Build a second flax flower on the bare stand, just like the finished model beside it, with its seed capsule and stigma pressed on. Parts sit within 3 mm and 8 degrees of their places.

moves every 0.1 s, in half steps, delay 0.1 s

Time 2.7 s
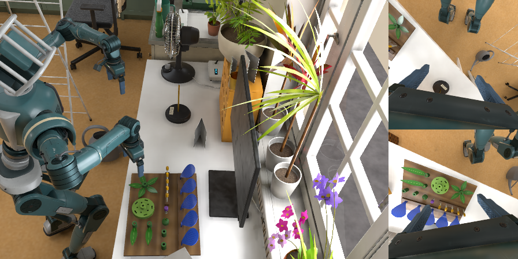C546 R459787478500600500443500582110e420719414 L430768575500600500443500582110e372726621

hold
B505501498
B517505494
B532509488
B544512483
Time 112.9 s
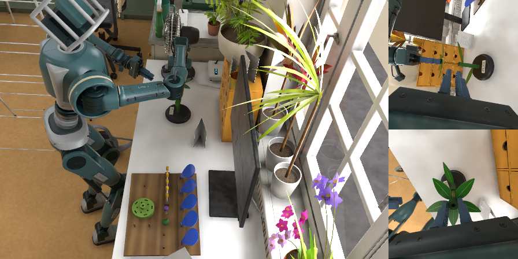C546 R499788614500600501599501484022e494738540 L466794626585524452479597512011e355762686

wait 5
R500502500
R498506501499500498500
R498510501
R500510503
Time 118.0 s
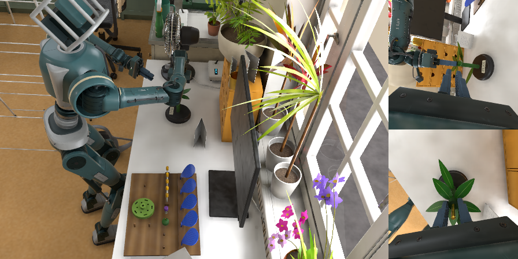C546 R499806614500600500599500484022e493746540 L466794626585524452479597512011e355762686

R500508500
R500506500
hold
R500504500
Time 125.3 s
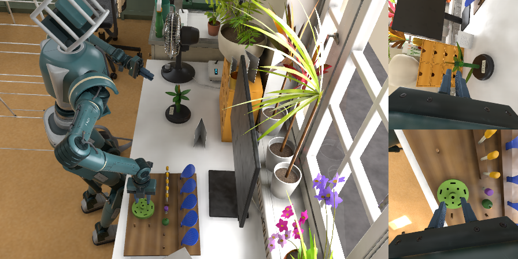C546 R467827461500600501600500494035e421720436 L466794626585524452479597512011e355762686

R498520501
R498524501
R498526501
R498526501
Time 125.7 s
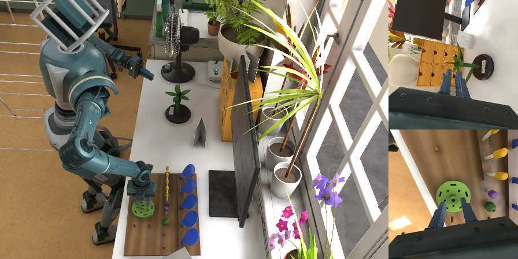C546 R466832462500600501600500494035e424722436 L466794626585524452479597512011e355762686

R500524500
R502520499
R502512499e503510498
R500506500
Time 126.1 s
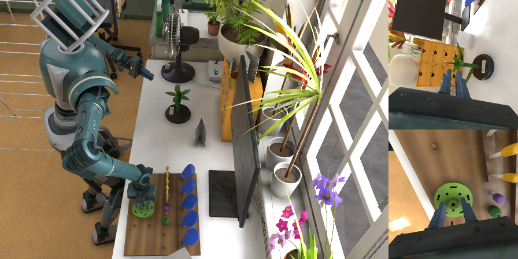C546 R466837462500600500600500494035e428724436 L466794626585524452479597512011e355762686

hold
R500502500
hold
hold
R500500500500500500492
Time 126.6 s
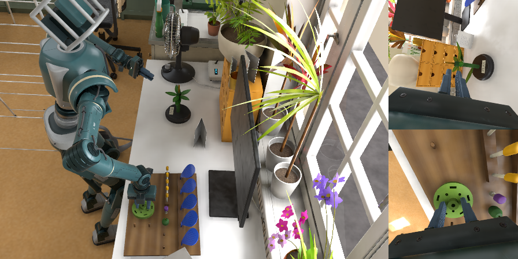C546 R467837462500600501600500494035e428725436 L466794626585524452479597512011e355762685

hold
R500500500500500500492
R500500500500500500492
R500500500500500500492
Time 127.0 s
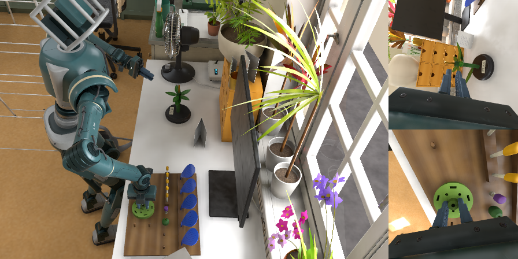C546 R467837462500600501600500494023e428725436 L466794626585524452479597512011e355762685

hold
R500500500500500500492
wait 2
R500494500
R498486501
R498474501
R500462503
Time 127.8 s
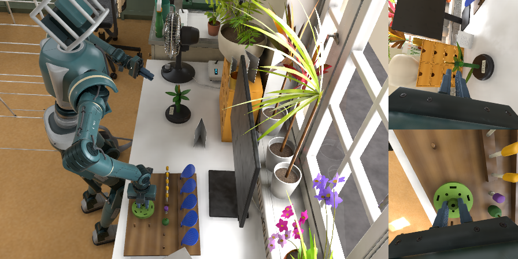C546 R466836462500600501600500494023e427724435 L466794626585524452479597512011e355762685

R500450503
R503438500
R504426505e450474507
R505422514
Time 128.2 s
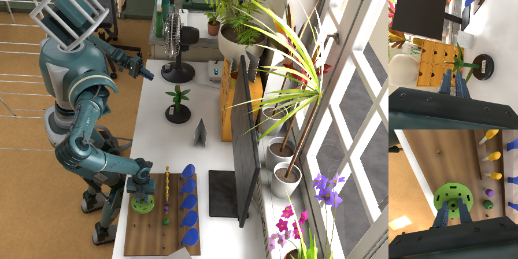C546 R467825462500600500600500494023e420719436 L466794626585524452479597512011e355762685

R514426532
R526436551
R533456568
R539470578e560530490
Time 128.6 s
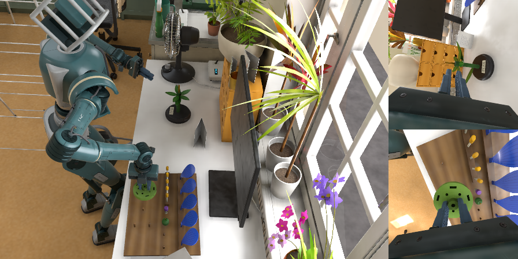C546 R470809469500600500600500494023e415716437 L466794626585524452479597512011e355762686

R544476582
R545478581
R543480585500502500500
R543480585
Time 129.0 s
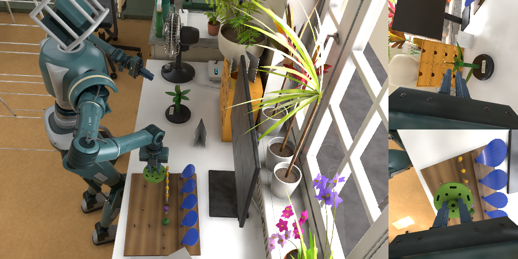C546 R479803486500600500600500494023e431723436 L466794626585524452479597512011e355762685

R540480587
R536480588502502499500
R529478586
R525476584
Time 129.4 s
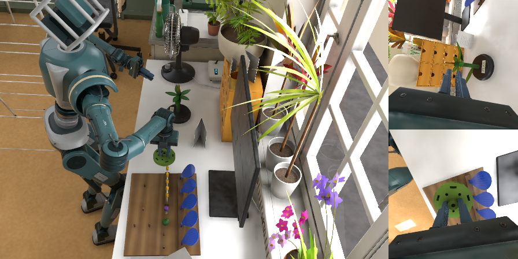C546 R487800503499600500600501493023e453731441 L466794626585524452479597512011e355762685

R523474590500502500500
R518470594
R512468593500502500500
R507470587502504499500
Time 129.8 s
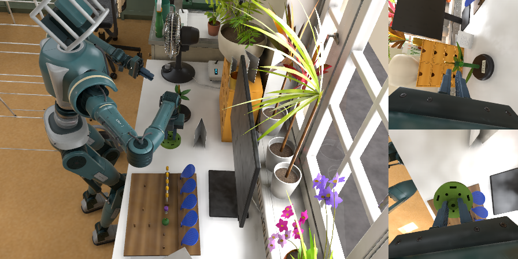C546 R492793525500600500600500491023e472737454 L466794626585524452479597512011e355762685

R505470586502504499500e563506575
R503470588
R507474590500502500500
R511478592500504500500
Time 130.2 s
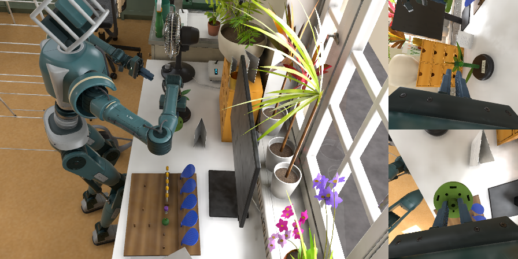C546 R494787544500600500599500489023e487740471 L466794626585524452479597512011e355762686

R514478592
R511476592502502499500
R508474594502502499500
R506476595
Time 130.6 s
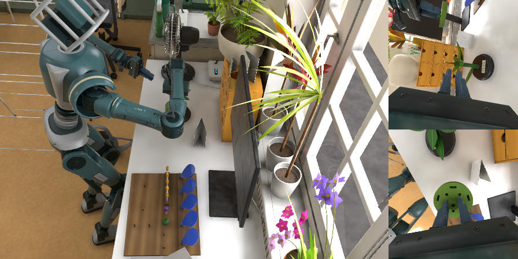C546 R496782564500600500599500487023e496739491 L466794626585524452479597512011e355762686

R507482597500502500500
R509488598
R506492598502502499500
R503494595
